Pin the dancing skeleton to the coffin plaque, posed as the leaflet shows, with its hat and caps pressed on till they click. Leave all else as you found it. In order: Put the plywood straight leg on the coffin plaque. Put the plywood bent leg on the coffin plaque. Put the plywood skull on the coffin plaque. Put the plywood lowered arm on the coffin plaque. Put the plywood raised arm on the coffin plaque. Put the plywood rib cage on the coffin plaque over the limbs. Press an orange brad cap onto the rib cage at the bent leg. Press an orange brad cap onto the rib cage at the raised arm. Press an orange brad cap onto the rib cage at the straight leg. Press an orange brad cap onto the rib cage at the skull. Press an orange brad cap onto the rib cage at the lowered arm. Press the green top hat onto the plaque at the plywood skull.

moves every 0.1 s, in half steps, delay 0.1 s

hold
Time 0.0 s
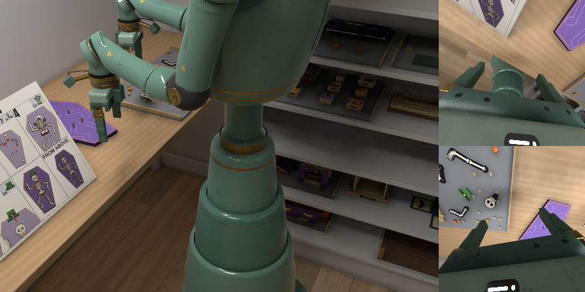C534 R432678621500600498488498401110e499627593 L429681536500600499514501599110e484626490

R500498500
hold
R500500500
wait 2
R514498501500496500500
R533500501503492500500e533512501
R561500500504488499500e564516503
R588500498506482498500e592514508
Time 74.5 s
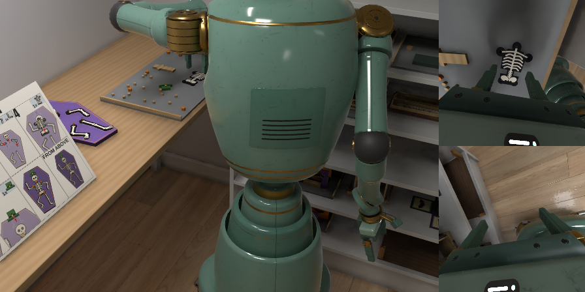C534 R624799544529596499450514415110e594680516 L480709678499600500581501442061e428638629

L500512500
L500506500
L500502500
hold
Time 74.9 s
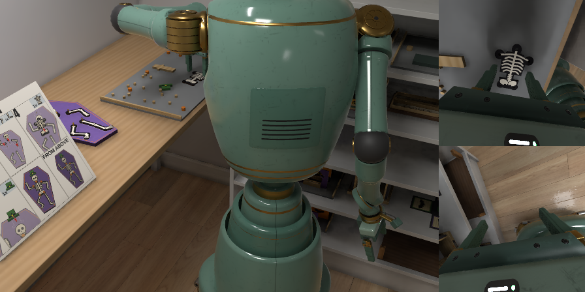C534 R624799544529596499450514415110e594680516 L480711678499600501581501442061e429640629

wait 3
L499502498
L499506498
L499510498
L500510500
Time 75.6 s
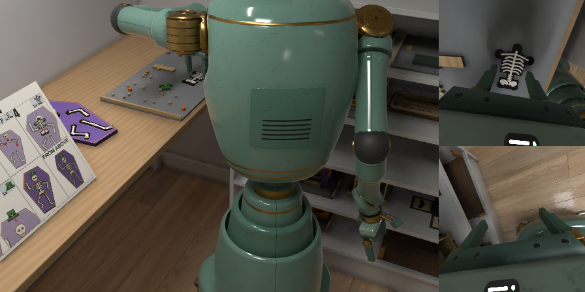C534 R624799544529596499450514415110e594680516 L479712678499600501581501442061e429640629

L500510500
L499512498
L499512498
L499510498
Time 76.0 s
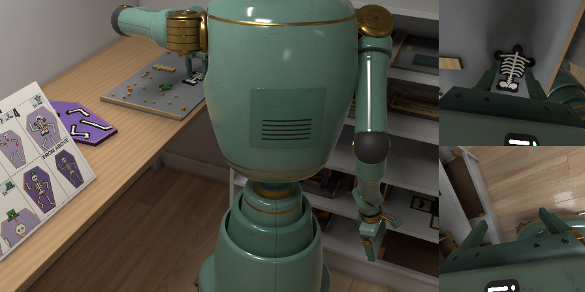C534 R624799544529596499450514415110e594680516 L479714678499600501581501442061e429641629

hold
L502502499
L500500500500500500460
L500500500500500500460
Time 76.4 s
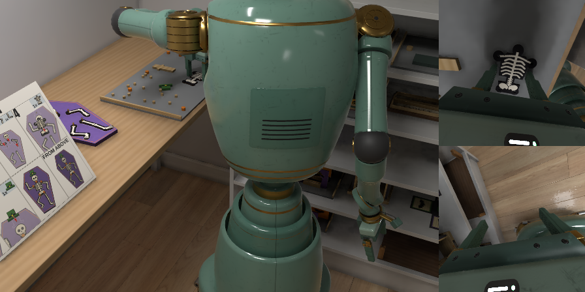C534 R624799544529596499450514415110e594680516 L479716678499600501581501442061e429642629

L500498500500500500460
L500498500500500500490
L500498500500500500490
L502496499500500500490
L502494499
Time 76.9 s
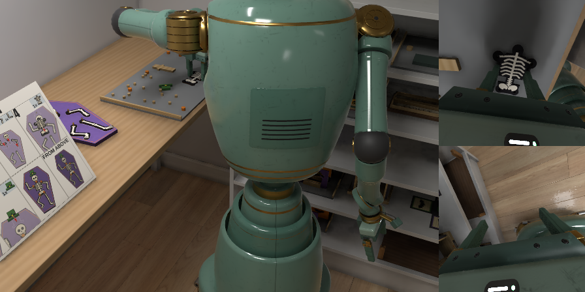C534 R624799544529596499450514415110e594680516 L479716678499600500581501442052e429642629

L500494500
L500496500
hold
hold
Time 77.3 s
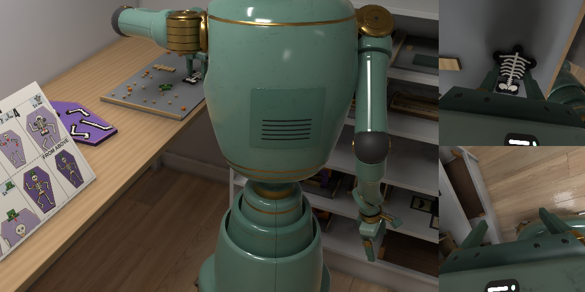C534 R624799544529596499450514415110e594680516 L480715678499600500581501442052e429642629

L500488500
L497476499
L494460497500498500500
L488452491500496500500
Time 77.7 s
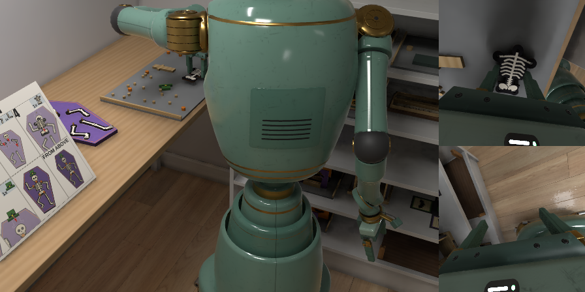C534 R624799544529596499450514415110e594680516 L479712678499600501581501442052e429640629

L472460479500488500500
L455478466499478498500
L432490449497468499500
L413496437498462501500
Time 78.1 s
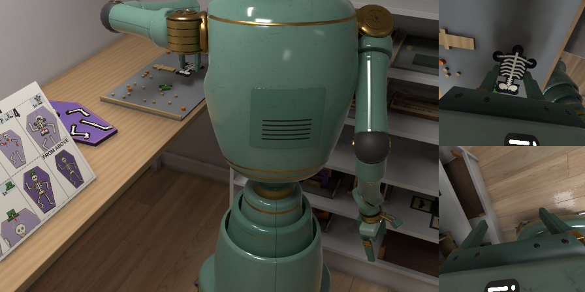C534 R624799544529596499450514415110e594680516 L472705672500600501587501452052e422636624

L404498428498458501500
L402500425500456500500
L401500423500454500500
L400500421498454501500
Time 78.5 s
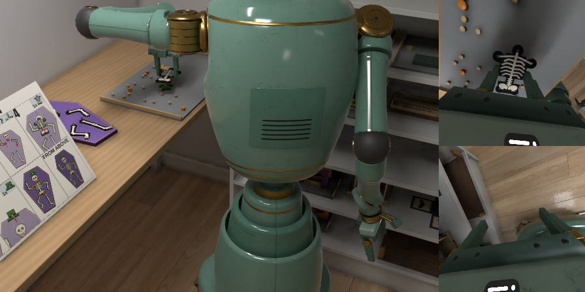C534 R624799544529596499450514415110e594680516 L452704658499600501598501481052e409633605

L400498421497454499500
L398496422497454499500
L396498423498454501500
L395502421498454501500
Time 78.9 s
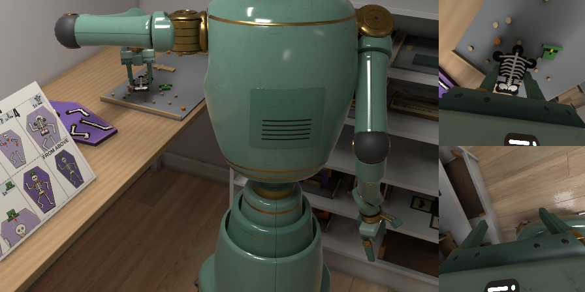C534 R624799544529596499450514415110e594680516 L431704641500600500599500515052e401630581

L398502422498454501500
L396500423498454501500e507486404
L397500425500454500500e513492414
L397502428500454500500e515492429
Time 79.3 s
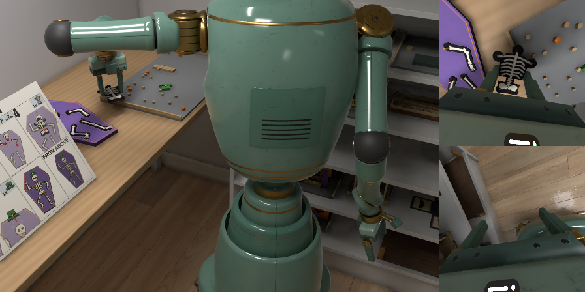C534 R624799544529596499450514415110e594680516 L409704625500600499588500547052e401626559

L398502427499454503500e516490440
L402498429499456503500e516492447
L415496436500462500500e514494460
L430498446500470500500e511496471
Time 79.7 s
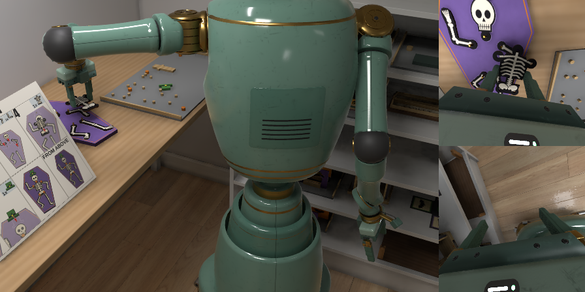C534 R624798544529596499450514415110e594680516 L388704610500600499568500573052e404625545

L453506462498478501500
L471510477499488503500
L487518489499494503500
L496520498
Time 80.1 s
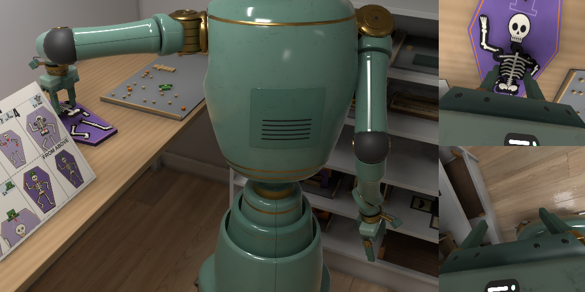C534 R624799544529596499450514415110e594680516 L378706603500600499557501582052e406624541

L501514502500500500500
L503506501
L502502499
hold
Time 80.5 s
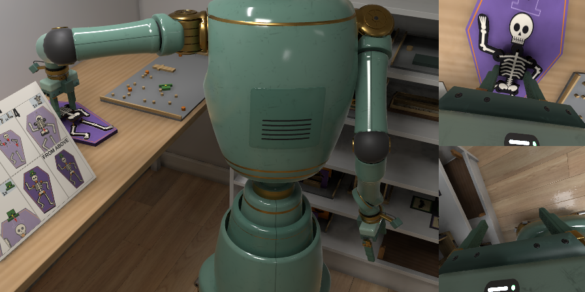C534 R624799544529596499450514415110e594680516 L378709603500600499557501582052e405625542

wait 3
L502500499
L501506497
L502510496
L501510497
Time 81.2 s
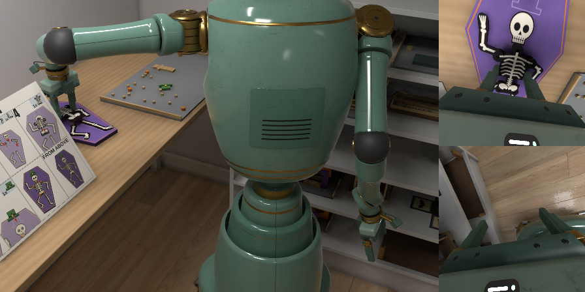C534 R624799544529596499450514415110e594680516 L379709603500600499557501582052e405625542

L502508499
L500510500
L500510500
L500510500
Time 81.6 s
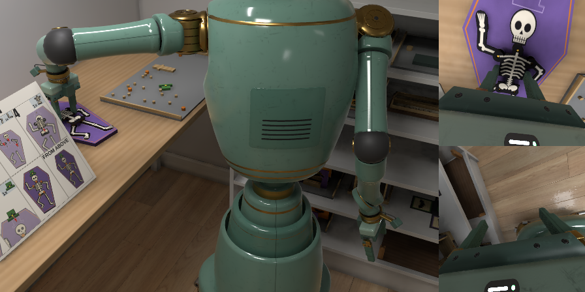C534 R624799544529596499450514415110e594680516 L379712602500600499557501582052e405625543

L502506499
hold
L500500500500500500514
L500500500500500500509
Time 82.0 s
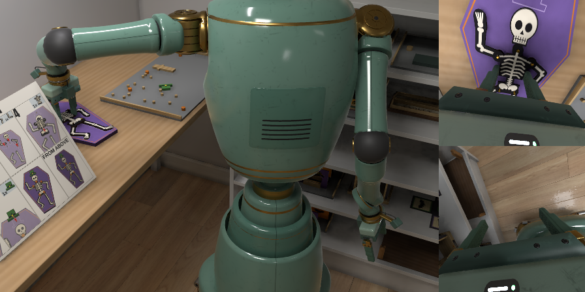C534 R624799544529596499450514415110e594680516 L379713602499600499557501582052e405625543

hold
hold
hold
hold
L502488499
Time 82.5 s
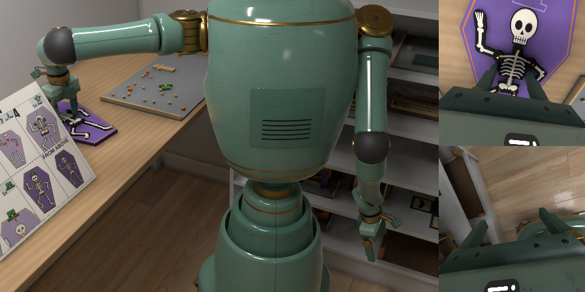C534 R624799544529596499450514415110e594680516 L379713602499600499557501582061e405625543

L502474499e505498488
L504462502500504500500e505500488
L509456508500508500460
L520468523500520500500
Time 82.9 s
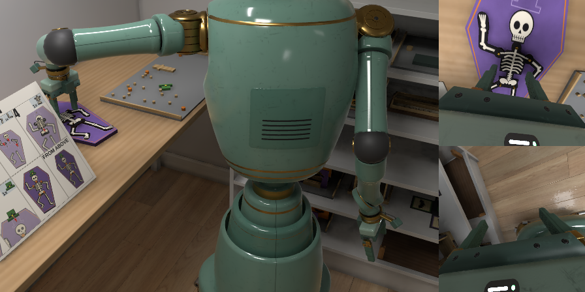C534 R624799544529596499450514415110e594680516 L379707603499600499559501581058e406625541

L532486537499532498500
L548496551499548498500
L561498559500558500500
L576498560500564500500e488512535
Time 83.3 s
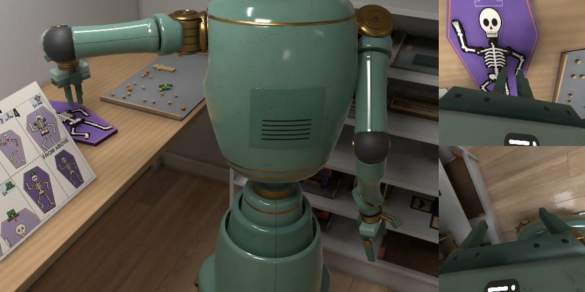C534 R624799544529596499450514415110e594680516 L387704611500600499579501562021e405624544

L588500558500568500500e488514539
L597498553500570500500e488508548
L604498549500568500500e489506550
L610498543500568500500e490508554
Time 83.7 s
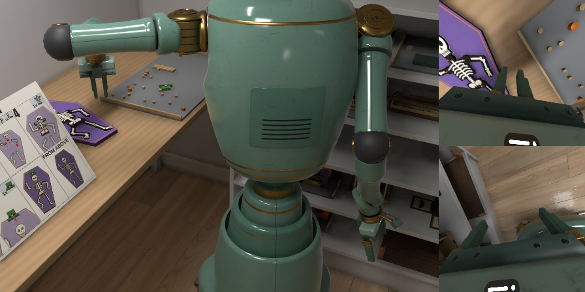C534 R624799544529596499450514415110e594680516 L406704623499600499599501516021e402626553

L615500536499568498500
L623500529501568497500
L628502523501570497500
L635502515500568500500
